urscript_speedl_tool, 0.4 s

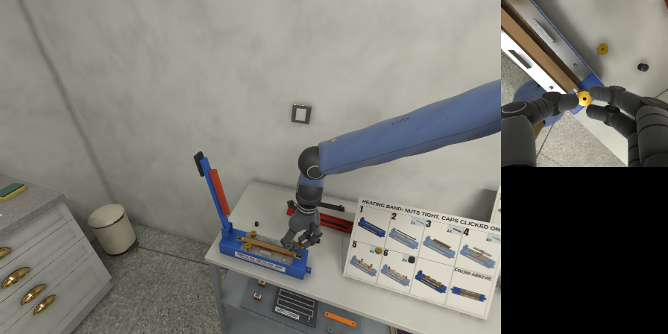R 177 654 495, 1 100 1, 90 -1 43, 11, tips 0 -19 159, 15 15 161, -15 13 160. Camera 764, 0 54 84, 100 0 0

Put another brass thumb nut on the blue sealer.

speedl(in_tool([0.002, -0.138, -0.011, 0.00, 0.01, -1.32]), a=5)
rq_move(255)
set_thumb([0.000, 0.000, 0.000])
set_index([0.000, 0.000, 0.000])
set_middle([0.000, 0.000, 0.000])
